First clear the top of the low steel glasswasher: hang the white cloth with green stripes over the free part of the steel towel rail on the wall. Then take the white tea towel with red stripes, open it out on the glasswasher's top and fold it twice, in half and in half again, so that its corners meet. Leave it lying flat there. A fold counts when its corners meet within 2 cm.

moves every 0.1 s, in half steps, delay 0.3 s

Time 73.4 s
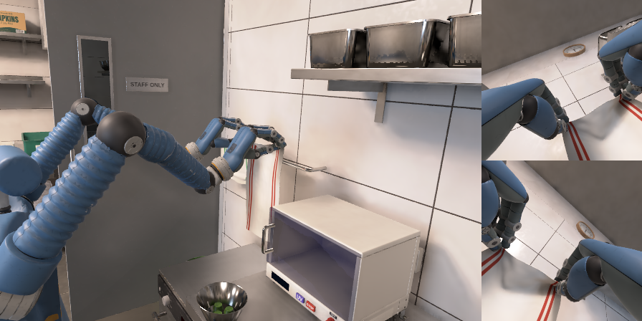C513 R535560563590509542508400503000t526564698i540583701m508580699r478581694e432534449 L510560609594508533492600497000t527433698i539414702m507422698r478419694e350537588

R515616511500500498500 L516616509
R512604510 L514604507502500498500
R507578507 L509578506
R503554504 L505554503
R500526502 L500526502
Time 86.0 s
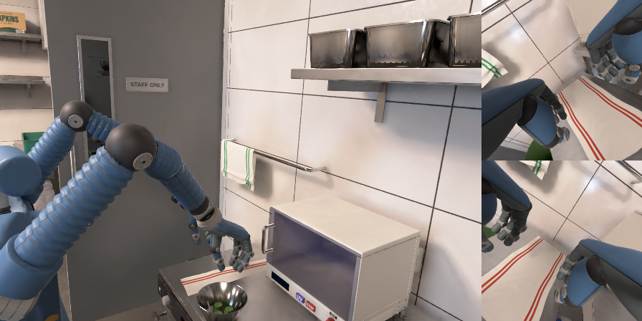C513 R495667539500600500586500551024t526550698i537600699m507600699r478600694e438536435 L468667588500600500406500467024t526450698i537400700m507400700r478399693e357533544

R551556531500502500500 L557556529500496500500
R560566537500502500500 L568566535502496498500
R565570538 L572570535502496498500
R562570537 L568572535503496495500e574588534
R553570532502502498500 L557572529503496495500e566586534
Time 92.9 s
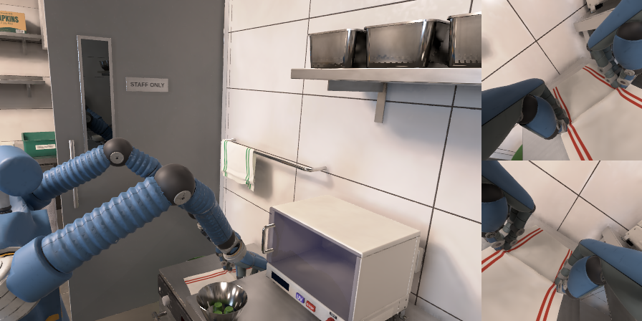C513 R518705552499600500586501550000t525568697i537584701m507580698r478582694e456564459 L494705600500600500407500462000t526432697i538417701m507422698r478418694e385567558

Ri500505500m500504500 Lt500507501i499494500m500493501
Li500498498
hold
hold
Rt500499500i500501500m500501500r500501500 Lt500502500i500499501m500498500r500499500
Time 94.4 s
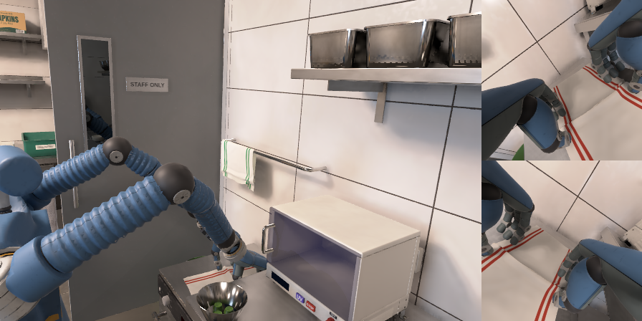C513 R518704552499600500586501550045t526539698i537611700m507611699r478612693e456563458 L494704600500600500407500462046t527461698i537389700m507389700r478388694e385566558

R496502501 L496502501
R498506500 L496506501
R498510500 L496508501
R498510500 L496508501
R496508499 L496508501
L496508501
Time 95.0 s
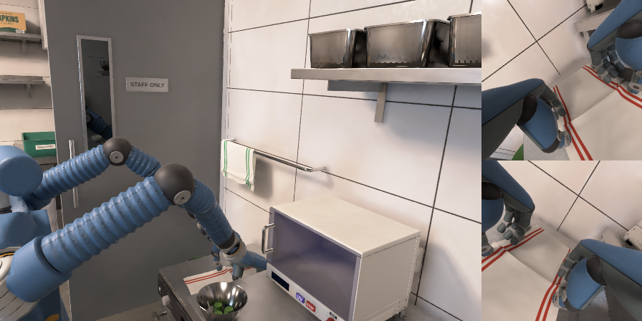C513 R518706552499600500586501550045t526539698i537611700m507611699r478612693e456564459 L493705600499600500407499462046t527461698i537389700m507389700r478388694e385566559

R496506499
Rt500499500 L496506501
R496504499
Rm500500501 Lt500499500
hold
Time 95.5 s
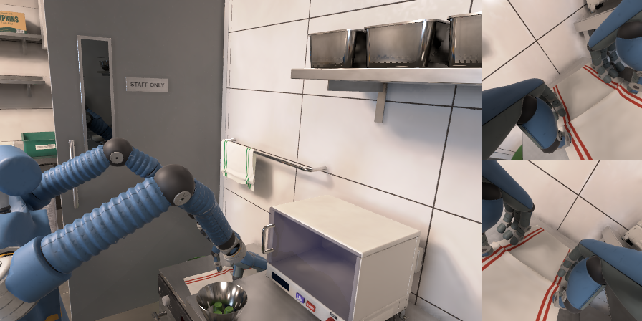C513 R518706552500600500587500550045t526539698i537610700m507611699r478612693e457564459 L494706600500600500407500462046t527462698i537390700m507389700r478388694e386567559

Rt501499500
R496504499498500500500 Li499499500
hold
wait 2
Rt500504500i500496500m500495500r500496500 Lt500494500i500504500m500505500r500505500
L496504499
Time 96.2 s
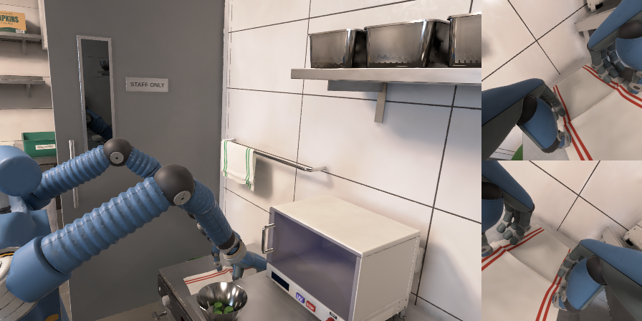C513 R518706552500600500587500550046t527538698i537610700m507610700r478612693e456564460 L494706600500600500407499462046t527461698i536389700m507389700r478388694e386567559

Rt500504500i500495500m500495500r500496500 Li501505500m500505500r500505500
Rt500504500i500496500m500495500r500496500 L496504499t500495500i501505500m500505500r500505500
Rt500504500i500496500m500495500r500496500 Lt500495500i500504500m500505500r500505500
Rt500504500i500496500m500495500r500496500 Lt500495500i500504500m500505500r500505500
Rt500504500i500496500m500495500r500496500 Lt500495500i500504500m500505500r500505500
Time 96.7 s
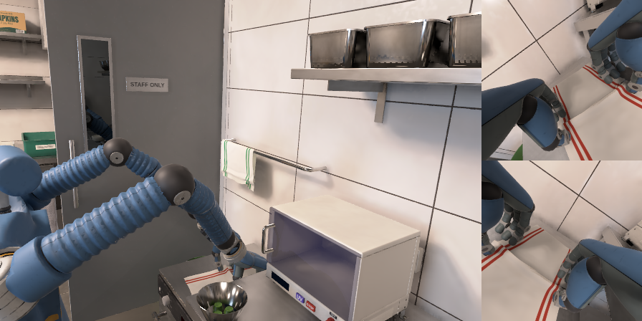C513 R518706552500600500587500550036t527543698i537605700m507604699r478607693e456564460 L493706600499600500407499462035t527456698i537395700m507396700r478395694e386567559

Rt500504500i500496500m500495500r500496500 Lt500495500i500504500m500505500r500505500
Rt500504500i500496500m500495500r500496500 Lt500494500i500505500m500505500r500505500
Rt500505500i500496500m500495500r500496500 Lt500494500i500505500m500505500r500505500
Rt500505500i500496500m500495500r500496500 Lt500494500i500505500m500505500r500505500
Rt500505500i500496500m500495500r500496500 Lt500494500i500505500m500505500r500505500
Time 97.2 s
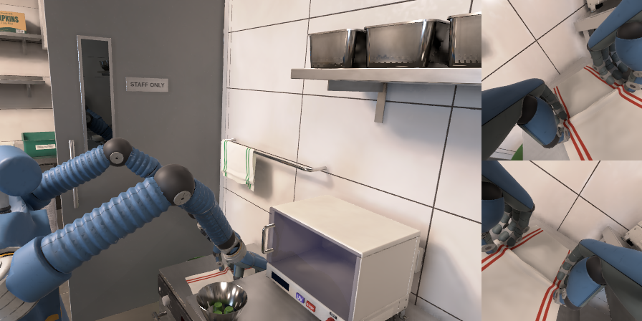C513 R518706552499600500587501550023t527547698i537598699m507595699r478600693e456564459 L493706600499600500407499462021t526449698i537402700m507404700r478403694e386567559

Rt500506500i500496500m500495500r500496500 Lt500494499i500505500m500505500r500505500
Rt500506500i500496500m500495500r500496500 Lt500493499i500505500m500505500r500505500
R498502498t500507499i500496500m500495500r500496500 Lt500494500i500505500m500506500r500505500
Rt500508499i500496500m500495500r500496500 L496502499t500495500i500505500m500506500r500505500
Ri500496500m500495500r500496500 L496504499t500499499i500507499m500506499r500505500
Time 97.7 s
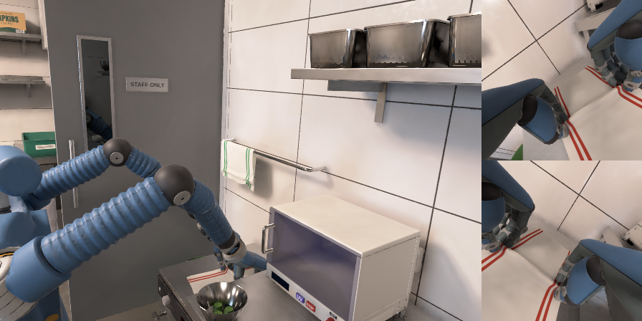C513 R518706552499600499587501550011t527553699i537592699m507587700r478594693e456564459 L493706600499600500407499462005t526441698i537409700m507412700r478411694e386567559

R498502498t500505500i500496500m500496500r500495500 Lt500495499i500504499m500501499r500505500
Rt500505500i500496500r500495500 Lt502483495i499510496m500503498
Rt500505500i500496500r500495500 Lt503471491i499515494m500506497
R498504498t500506500i500495500r500495500 Lt504466487i499519492m501508496
Rt500507500i500494500r500496500 L496504501
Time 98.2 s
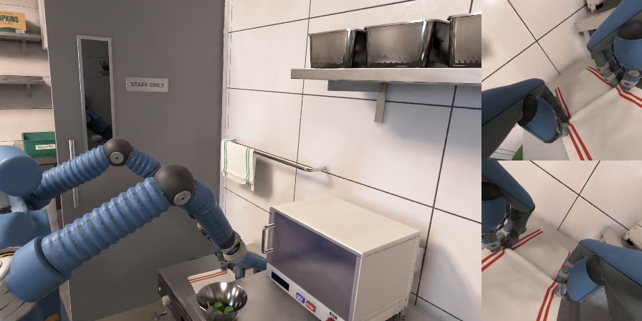C513 R518706552499600500587501550000t527560698i537586700m507581700r478587694e456564459 L494705600500600500407500462000t526439698i537412700m507417699r478419694e385567559

R498504498t500511497i500494498m500497499 L496506501m501509496
Rt502524492i499486495m500494497
Rt503535486i499479491m501491495
Rt503536486
hold
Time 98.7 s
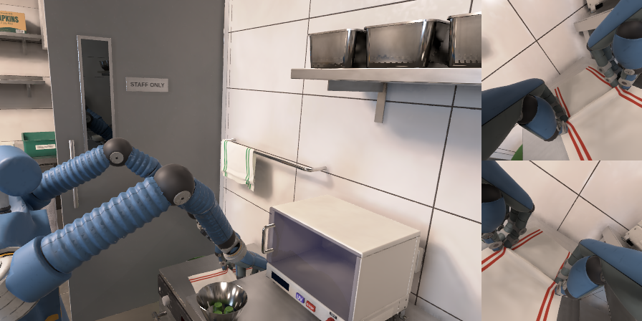C513 R518705552499600500587501550000t527562699i537585701m507580700r478581694e456564459 L494706600500600500407500462000t526436698i538414700m507417699r478419694e386567559

R496502499
Ri497479492
hold
hold
hold
R497490496 L494492499
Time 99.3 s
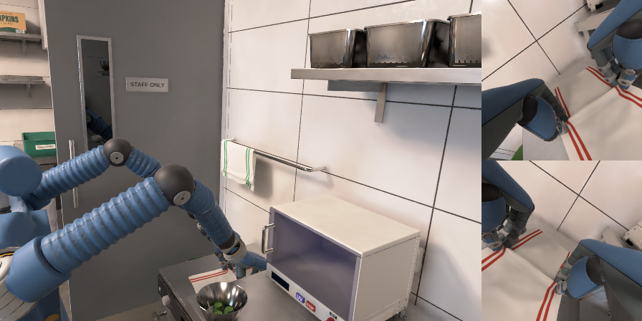C513 R518705552499600500587501550000t527564699i537584701m507580699r478581694e456564459 L494706600500600500407500462000t526436698i538414700m507417699r478419694e386567559

R497474496 L494476499
R498450498 L496452499
R496432499 L496432501
R496434499 L496432501
R496450499 L496448503
R498474498 L498472502
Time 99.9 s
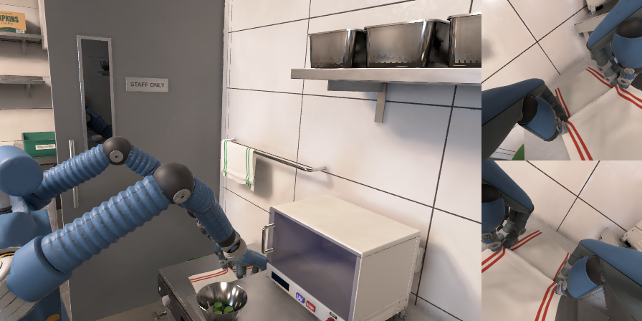C513 R518701552499600500587501550000t527564699i537584701m507580699r478581694e454560457 L493701600500600500407500462000t526436698i538413700m507417699r478419694e383563557

R498490500
hold
L496498501
hold
hold
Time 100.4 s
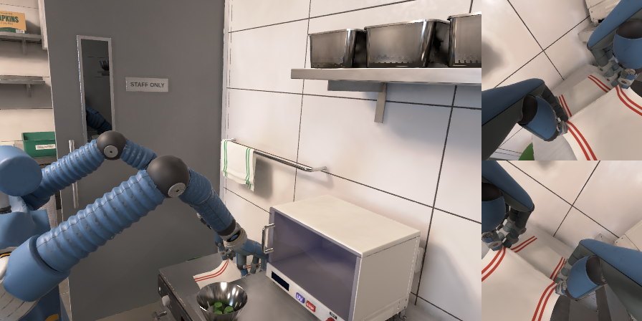C513 R518693552499600499587501550000t527564699i537584701m507580699r478581694e453557455 L494693600500600500407500462000t526436698i538413700m507417699r478419694e382560555

hold
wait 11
R496504501 L496504501
R496514501 L496514501
R496528499 L496528499
R498536498 L496536501
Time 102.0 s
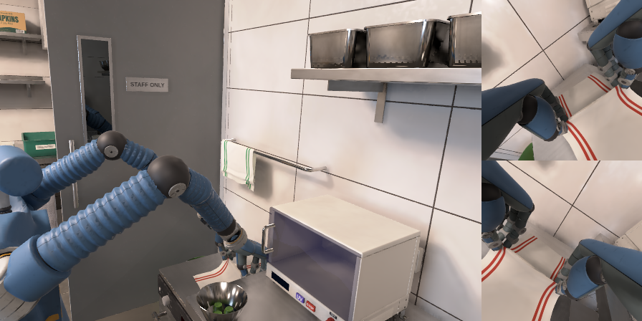C513 R518693552499600500587501550000t527564699i537584701m507580699r478581694e453557455 L493693600500600500407500462000t526436698i538413700m507417700r478419694e382560555

R498540498 L496538501
R498538498t503533487 L496538501t504470488m501508496
R498528500t502519492i500491496m500502499r499508501 L498528498t503483493i499507496m500499498r499491501
R498516500502498498500t500491498i500513500m500514500r500516500 L498516500500500498500t501509499i499486501m500481501r499479501
R498504500t500477500i500528499m500532501r500535502 L498504502t501528501i499482500m500473501r500472501
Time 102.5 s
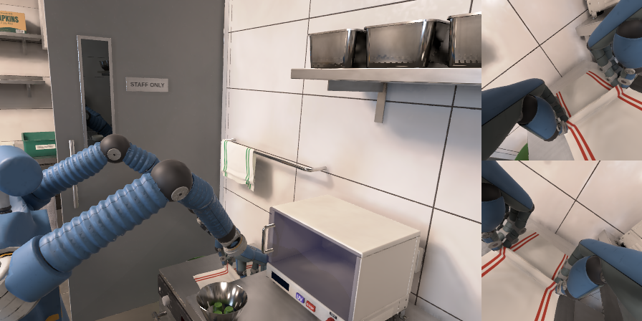C513 R518701552499600499587501550000t527564699i537584701m507580699r478581694e455562458 L493701600499600500407499462000t526436698i538413700m507417700r478419694e384564557

R498500500t500469501i499528499m500529502r501526500 L498498502t500533502i500475500m501480500r501482499
Ri500519499m500520500 L500496502t500521501m500485500r501488499
Rt500491500i500506500 Lr500492499
R498496500 L500496502m500495500
L500496502
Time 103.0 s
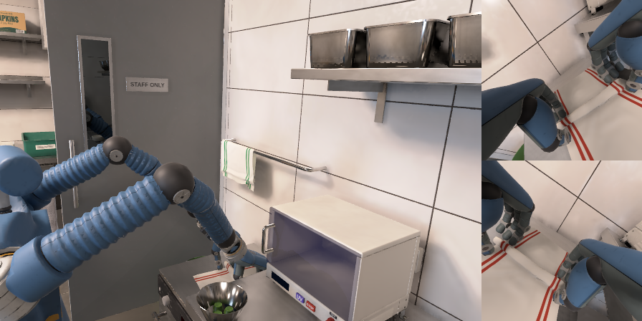C513 R518704552500600500586500551051t526536698i537614700m507613700r478615694e456563458 L494704600500600500407500462050t526465698i537387699m507390699r478391694e385565559

R500496500 L500496502t500499500
R500496500 L500496502t500499500
R500496502 L500496502
hold
L500496502
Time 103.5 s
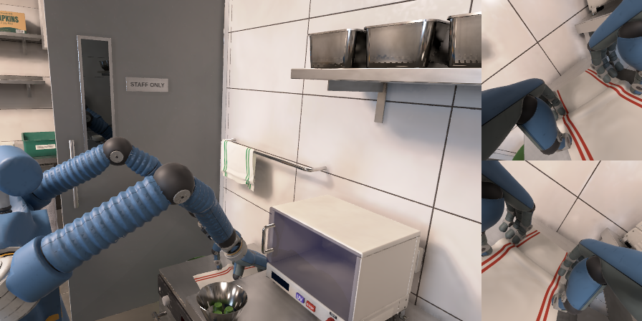C513 R519704552500600500586500551054t526535698i537615700m507615699r478615694e456563459 L494704600500600500407500462054t527465698i537385699m507385699r478384694e385566559

R498496500 L500496502
hold
R500496500 L500496502
R498496500 L498496502
L501496504
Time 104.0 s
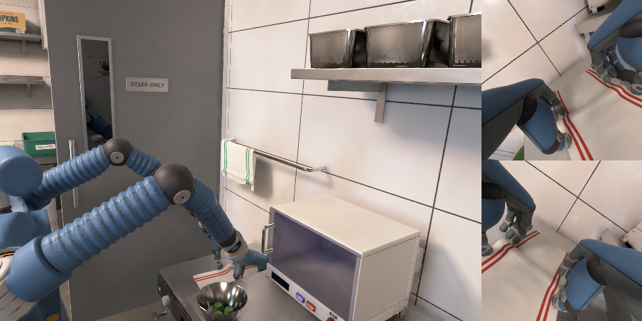C513 R519703553500600500586500551054t526535698i537615700m507615699r478615694e456563459 L495704601500600500407500462054t527465698i537385699m507385699r478384694e385566559

R498496500
R498496500 L498496502
hold
hold
Rt500498500i500503500m500502501r500503500 Lt500505500i500496500m500496500r500495500
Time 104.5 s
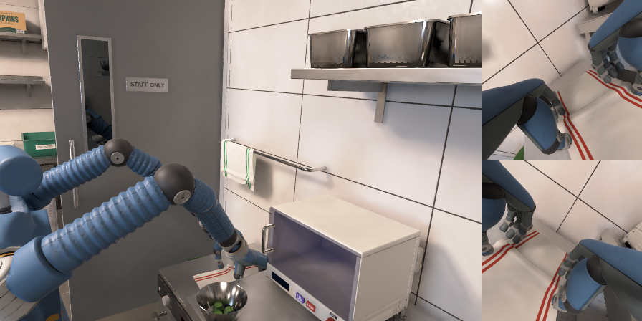C513 R520703553500600500586500551054t526535698i537615700m507615699r478615694e456563459 L496703601500600500407500462054t527465698i537385699m507385699r478384694e386567559

R498500500t500494500i500506500m500505501r500507500 L496500501t500506500i500494500m500494500r500494500
R498504500m500505500 L498504500
R496510499500502500500 L498508500
R496512499 L498508500
R496510499 L496508501
R498510500 L496506501500500500500
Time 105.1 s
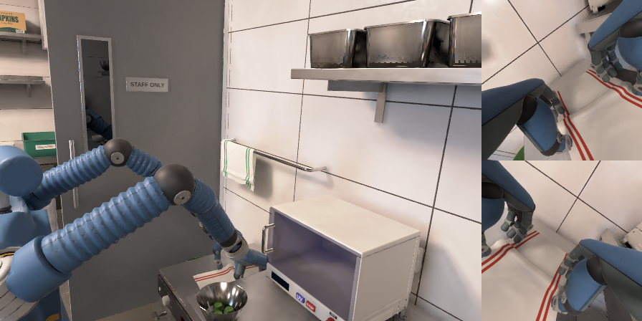C513 R520704553500600500586500551065t526529698i537621700m507621700r478622694e456564459 L496704601500600500407500462066t526471698i537379699m507379700r478379694e386568559

R496510499498500500500 L496508501
R496508499
hold
R496506499t501500499
hold
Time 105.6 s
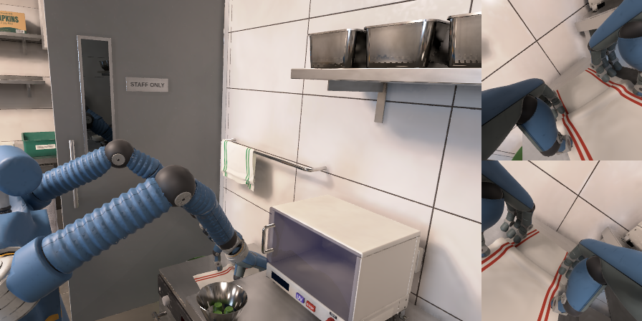C513 R520706553500600500587500550066t526529698i537620700m507621699r478622694e457565460 L496706601500600500407500462066t527471698i537379699m507379699r478379694e387569559

Ri500501500 L496504499i499500501
R495504497
Rt500496501i501506500m500506501r500504500 Lt500504500i499496501m499495501r500496500
Rt500487501i501517500m500516501r500512500 Lt500514500i500486500m499486501r500488500
R496504499t500480500i501528499m500527500r500519500 Lt500525499i500474499m500475500r500480500
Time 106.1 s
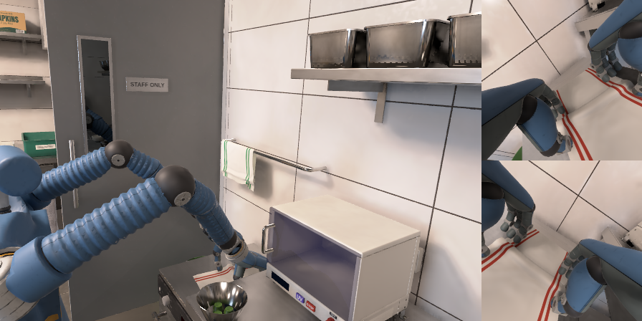C513 R520706553500600500587500550065t527529697i537620700m507620699r478622694e457565460 L496706601500600500407500462066t526471698i537380700m507379699r478379694e387569559

Rt500478499i500527498m500529499r500518500 L496504501t500528498i500471498m500472499r500482500
Rt500486500i499515499m500522499 Lt500521498i500486499m500477499
Rt500496500i499499501m500513499 L496502499498500502500t500505500i501500500
Ri500492501m500504500 Lt500494502i500505501m501495500r500501500
R495504497t500510500i500492501m500498501 L496502499t501480502i500510501m501508501
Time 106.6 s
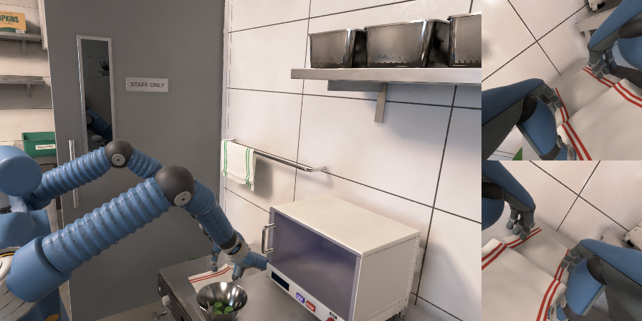C513 R520706553500600500587500550122t527504698i537652698m507652698r478644694e456565461 L496706601500600500407501462127t526502696i537350699m507349699r478356694e386569560

Rt501521500i500490501m500491501 Lt501470501i500514501m501514501
Rt501530499i500485501m500486501r500499500 Lt502467500i500516501m500515501
Rt501523499r500498500 Lt501477499i500512500m500511500r500503500
R496506499t500501502i500499502m500499501r500503500 L494502499t500500501i500499501m500500501r500497500
Rt499471504i500518502m500512501r500513500 L494498499t499528503i500485502m500485501r500487501
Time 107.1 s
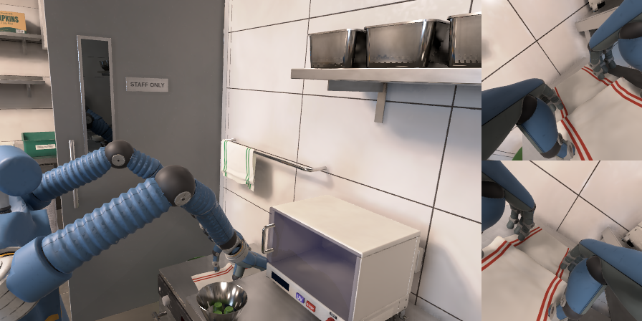C513 R520706553500600500587500550094t527523698i537638700m507648699r478645694e457565460 L496706601500600500407500462086t527474699i537366700m507357699r478357694e387569559

R493506497t499460501i500524500m500519500r500516499 Lt499542501i500470500m500477500r500483500
Rt501466498r500514499 L496496501t500538497i500477499m500481499r500485499
R495504497t501473494i500513497m500509500 L496494501t500525495i500486498m500487499r500491499
R495498497t500481494i500510497m500505500r500504500 L496492501t500510498i500495499m500493500
R495492497t499493498i500506498m500504500 L496492501t500501500m500498500r500498500
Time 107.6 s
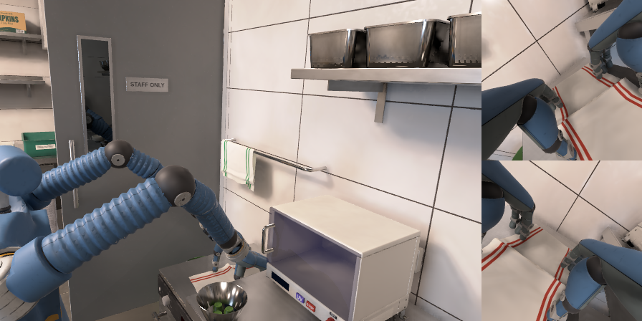C513 R520706553500600500587500550140t527493699i537657701m507661699r478662693e457565460 L496705601499600500407499462144t526509699i537341701m507338699r478339694e386569559

Rt499503501i500501500 Lm500502500
R496496499t500507502i500498501 Lm500503500
R496500501t500505502m500498501
R496502501 L498496500
Lm500501500
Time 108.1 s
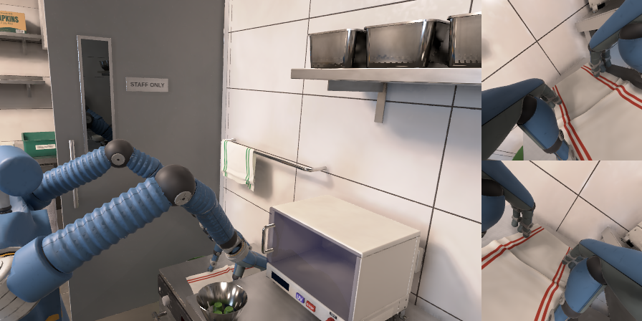C513 R520705553500600499587501550153t526485697i537664699m507666699r478664693e456565460 L496705601499600500407499462151t526513698i537337700m507335699r478336694e386568559

Rm500498500
hold
hold
hold
R498494500m500498500 L498492500
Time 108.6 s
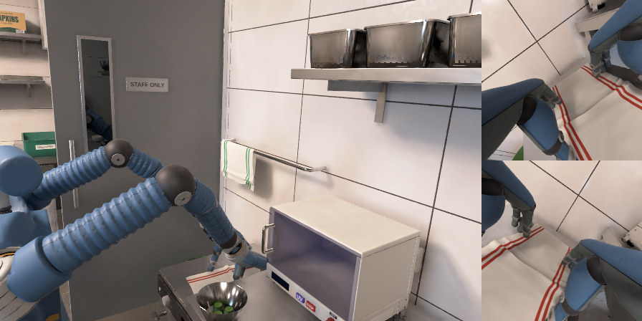C513 R520706553500600500587500550150t526487698i537663700m507664699r478664694e456565460 L496705601499600500407499462150t526513698i537337700m507337699r478336694e386568559

R500486502 L500486500
R503480504500500502500 L504482499
R505478505m500501500 L504482499
R503484504
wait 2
Rt500506500i500496500m500496500r500495500 Lt500495500i500503500m500505500r500504500
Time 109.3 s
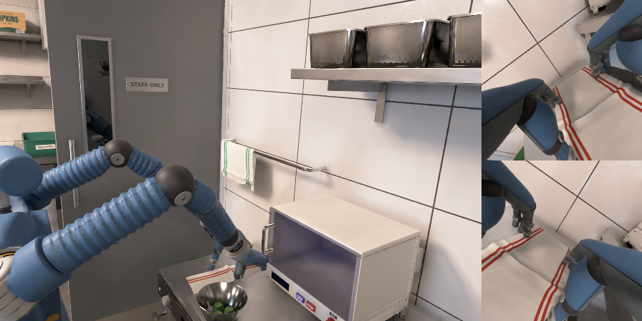C513 R521703554499600500587501550150t526487698i537663700m507662699r478664693e457564459 L497702601499600500407499462150t526513698i537337700m507337699r478336694e386567557

Rt500514500i500488500m500488500r500488500 Lt500487500i500511500m500512500r500512500
Ri500489500m500488500r500488500 Lt500488500i500510499m500512500r500512500
Rt500511500i500490500m500488500r500488500 Lt500489500i500509499m500512500r500512500
Rt500507500i500489500m500488500r500488500 Lt500488500i500510500m500512500r500512500
Rt500508500i500490500m500490500r500495500 Lt500494500i500511500m500510500r500505500
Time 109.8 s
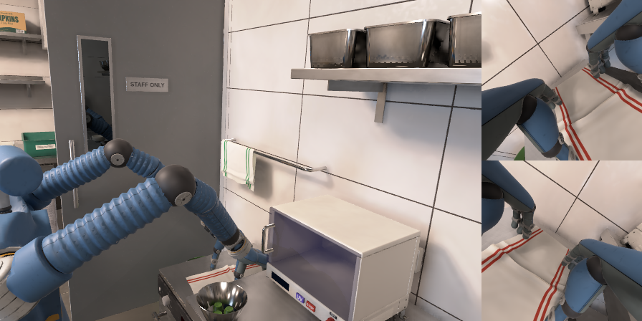C513 R521703554499600500587501550130t527497698i537653700m507654699r478655693e457564459 L497702601499600500407499462131t527503698i537346700m507345699r478345694e386567557

Rt500506500i500497500m500495500r500495500 Lt500495500i500505500m500505500r500505500
Rt500501500m500499500r500496500 Lt500501500i500499500m499500500r500503500
Rt500506501i500497500m500498500 Lt500493500i500502500m500502500
Rt500502500i500498500m500499500 Lt500498500m500501500
Rt500506500i500499500m500498500 Lt500493500i500504500m500503500r500501500
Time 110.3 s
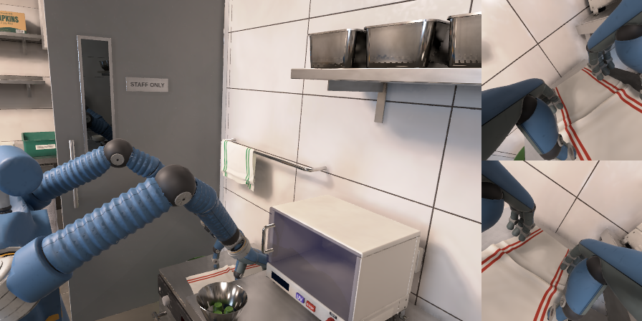C513 R521703554499600500587501550106t527509698i537641700m507640699r478642693e457564459 L497702601499600500407499462106t527491698i537359700m507360699r478358694e386567557

Rt500512500i500496500m500496500 Lt500501500i500501500m500501500
Rt500502500i500497500r500496500 Lt500497500i500504500m500504500r500504500
Rt500507500i500490500m500489500r500488500 Lt500490500i500512500m500512500r500512500
Rt500509500i500490500m500488500r500488500 Li500512500m500512500r500512500
Ri500489500m500488500r500488500 Lt500490500i500512500m500512500r500512500
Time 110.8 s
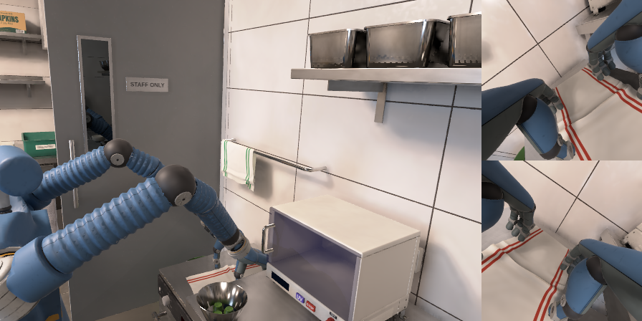C513 R521703554499600500587501550092t527519698i537637700m507637700r478640693e457564459 L497702601499600500407499462099t527487698i537362700m507362699r478360694e386567557

Rt500509500i500488500m500488500r500488500 Lt500491500i500512500m500512500r500512500
Rt500508500i500488500m500495500r500489500 Lt499491500i500510500m500510500r500511500
Rt500502500i500494500m500495500r500495500 Lt499491500i500505500m500505500r500505500
Rt500503500i500496500m500497500r500498500 Lt500499500i500502500r500503500
Rt500501500i500497500m500499500 Lt501490498i500508499m500504499
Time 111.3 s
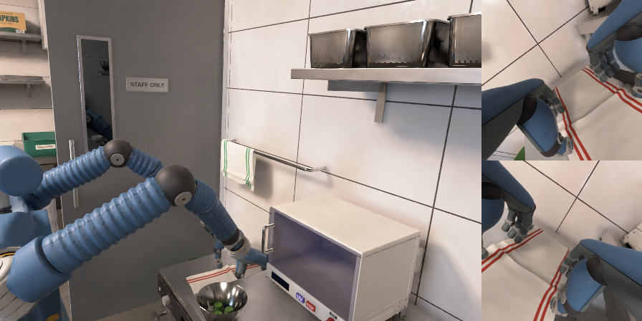C513 R521703554499600500587501550064t527530698i537621700m507619700r478620694e457564459 L497702601499600500407499462065t527472698i537381700m507381700r478380694e386567557

Rt500509498i500494498m500498499 Lt500498500i500502500m500501500
Rt499502500i501500500m500499500 Lt501489498i500505499m500503499
Lt500503501i500496501m500499501
Ri500503501
Rt500499500
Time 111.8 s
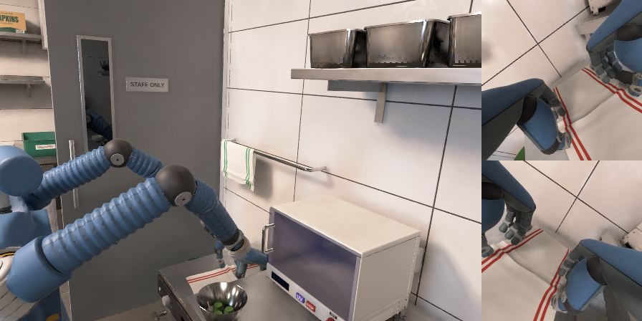C513 R521703554499600500587501550050t527537697i536611699m507615699r478616694e457564459 L497702601499600500407499462050t527463698i537388699m507386699r478384694e386567557

Li500499500
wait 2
R496504501 L498504500
R496510501 L498512500
R498518500 L496520501
R498518500500500498500 L496520501
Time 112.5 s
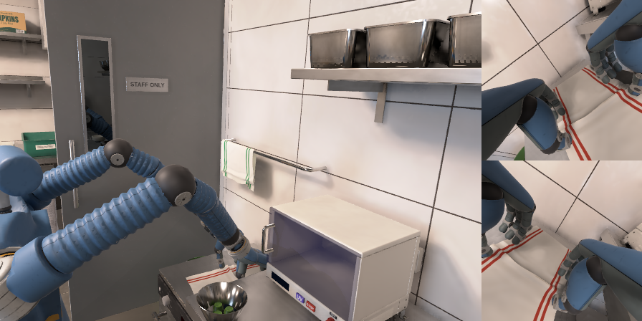C513 R521703554499600500587501550054t526535698i537614700m507615700r478616694e457564459 L497702601499600500407499462054t527465698i537385700m507385700r478384694e386568557

R498514500 L496514501500498498500
R496510499 L496510499
R496508499 Lm500499500
R496506499 L496508499
Ri501501500 L496506499
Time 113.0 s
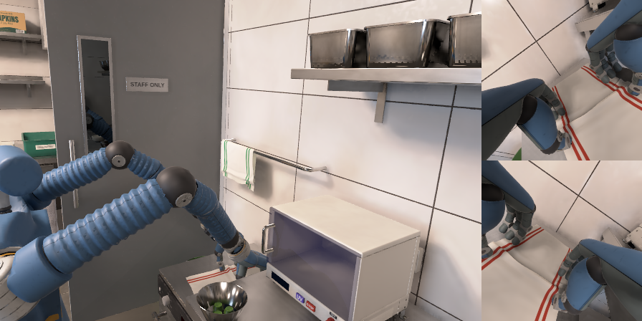C513 R522706554500600500587500550054t526535698i537614700m507615699r478616694e457566461 L497706601500600500408500462053t526465698i537386700m507386700r478384694e387570559

Ri501502500 Li501499500
hold
hold
Rt500506500i500496500m500495500r500495500 Lt500494500i500505500m500505500r500505500
R496504499
Ri500496500m500495500r500495500 L496504499i500505500m500505500r500505500
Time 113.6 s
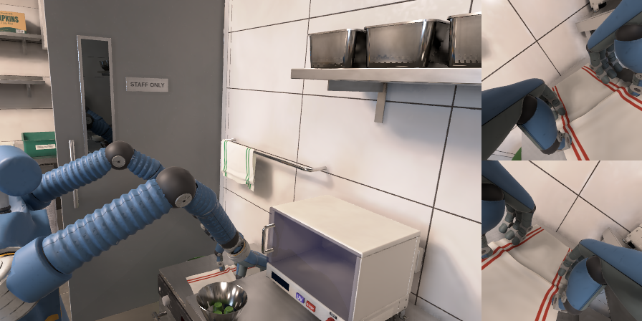C513 R522706554500600500587500550054t526534698i537614700m507615699r478616694e457566461 L497706601500600500408500461054t526465698i537386700m507385699r478384694e387570558

Rt500505500i500496500m500495500r500495500 Lt500495500i500505500m500505500r500505500
Rt500505500i500496500m500495500r500495500 Lt500495500i500505500m500505500r500505500
R495502497t500505500i500496500m500495500r500495500 Lt500495500i500505500m500505500r500505500
Rt500505500i500496500m500495500r500495500 Lt500495500i500505500m500505500r500505500
Rt500506499i500496500m500495500r499495500 Lt500495500i500505500m500505500r500505500
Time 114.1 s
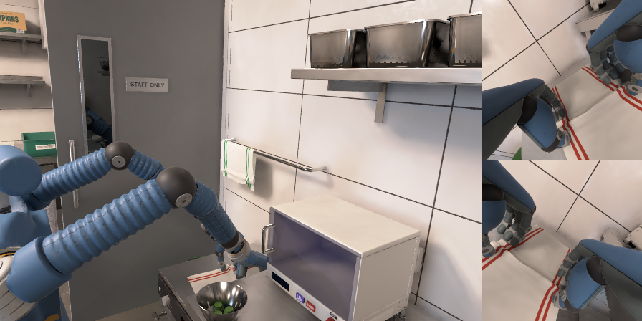C513 R521706554499600500587501550039t526541698i537607699m507606699r479607694e457566461 L497706601500600499408499461037t526457698i537395700m507394699r478394694e387570558

R498504498t500506499i500496500m500495500r499495500 Lt500495500i500505500m500505500r500505500
Rt500505500i500496500m500495500r500495500 Lt500494500i500505500m500505500r500505500
Rt500503500i500496500m500495500r500495500 Lt500494500i500505500m500505500r500505500
Rt500503500i500496500m500495500r500495500 Lt500494500i500505500m500505500r500505500
R496504499t500504500i500496500m500495500r500495500 Lt500494500i500505500m500505500r500505500
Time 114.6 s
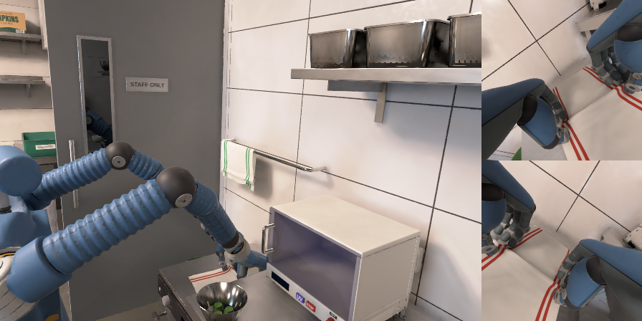C513 R522706554500600500586500550025t526549698i537601699m507598699r478599694e457566461 L497706601499600499408499461022t526451698i537402700m507402699r478402694e387570558

Rt500504500i500497500m500495500r500495500 Lt500494500i500505500m500505500r500505500
Rt500505500i500497500m500495500r500495500 Lt500493499i500505500m500505500r500505500
Rt500506500i500497500m500495500r500495500 Lt500493499i500505500m500505500r500505500
Rt500506500i500497501m500495500r500495500 Lt500494500i500506500m500505500r500505500
Rt500507500i500496501m500495500r500495500 Lt500495500i500506500m500505500r500505500
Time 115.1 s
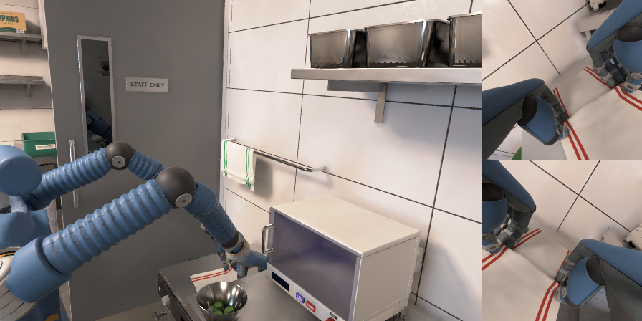C513 R521706554499600500586501550015t526552698i537595699m507591699r478592694e457566461 L497706601499600499408499461008t526443698i537410700m507410700r478409694e387570558

Rt500507499i500495500m500495500r500495500 Lt500495500i500507500m500505500r500505500
R496502499t500506500i500494500m500495500r500495500 Lt500498499i500507499m500506499r500505500
Rt500506500i500494500m500495500r500495500 Lt501491498i499506498m500503499r500504500
R496504499t500506500i500495500 Lt502479493i499512495m500506497
Rt500507499i500494499 Lt503467488i499518492m501509495
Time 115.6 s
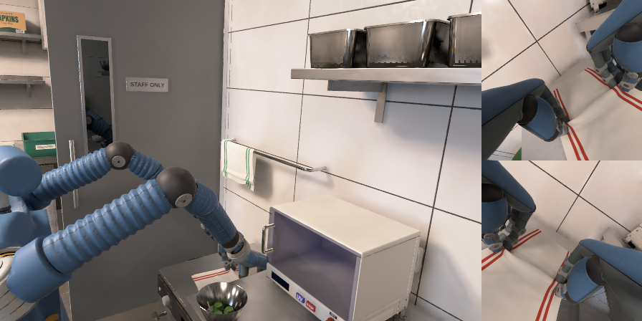C513 R521706554499600500586501550000t526560698i537588700m507583700r478584694e457566461 L498705601500600499408500461000t526440699i537416701m507415700r478417694e387570558

R498504498t501508498m500497499 Lt504465486i499521491m501510495
Rt502520493i499489496m500494497 Lt503466487
Rt503531488i499483493m501491495
Rt504535486i499481492m501490495
Ri499481492
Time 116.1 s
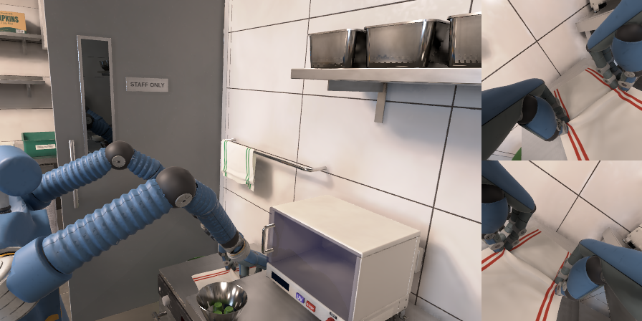C513 R521705554499600500586501550000t526562699i537585700m507581700r478580694e457566461 L498705601500600500408500461000t527437698i539416701m507418699r478419694e387570558

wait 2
R496490499 L494492499
R496474499 L494476499
R496450499 L494452499
R496432499 L496432501
R496434499 L496432501
R496450499 L496448503
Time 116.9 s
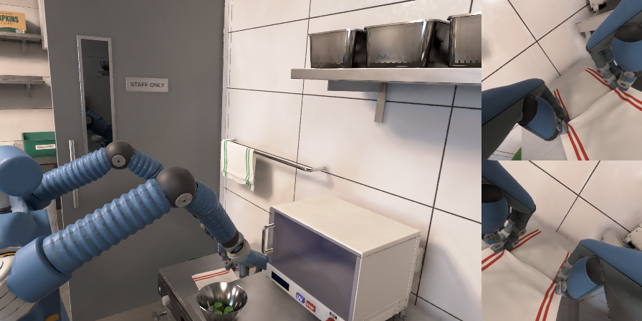C513 R522704554499600499587501550000t527563699i538584700m507580700r478580694e456564459 L497704601500600499408499461000t527437698i539415701m507418699r478419694e386567557

R498474500 L498474500
R498488500 L498488502
hold
hold
hold
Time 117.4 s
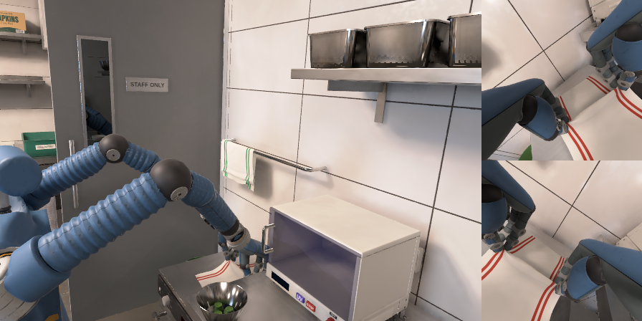C513 R521693554500600500586500550000t527563699i538584700m507580700r478580694e455560455 L497693601500600499408500461000t527437698i539415701m507418699r478419694e384563555

hold
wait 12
R496488501 L496488501502500498500
R496476503502500498500 L496476503e500502510
R497456505503500493500 L497456505503500493500e491488516
R497440505504500491500 L495440507504500491500e485480515
